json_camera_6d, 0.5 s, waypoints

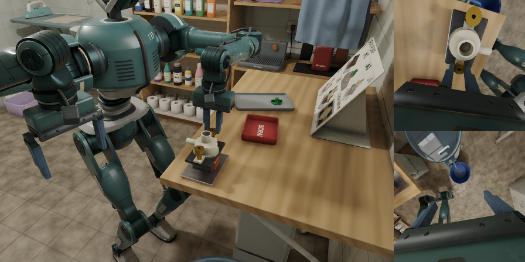R -243 51 562, 0 84 54, -65 41 -64, 110. L 47 -9 843, 0 85 53, -92 -21 34, 24. Base. Camera 560, 0 -84 -54
{"right": {"position": [-0.243, 0.051, 0.562], "rotation": [0.757, 0.350, -0.551, -0.653, 0.412, -0.636], "gripper": 0.110}, "left": {"position": [0.047, -0.009, 0.843], "rotation": [-0.402, 0.489, -0.774, -0.916, -0.214, 0.341], "gripper": 0.024}, "base": [0.000, 0.000, 0.000]}

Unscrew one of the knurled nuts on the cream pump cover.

{"right": {"position": [-0.243, 0.051, 0.562], "rotation": [0.757, 0.350, -0.551, -0.653, 0.412, -0.636], "gripper": 0.110}, "left": {"position": [0.047, -0.011, 0.843], "rotation": [0.705, 0.379, -0.600, -0.709, 0.376, -0.596], "gripper": 0.015}, "base": [0.000, 0.000, 0.000]}
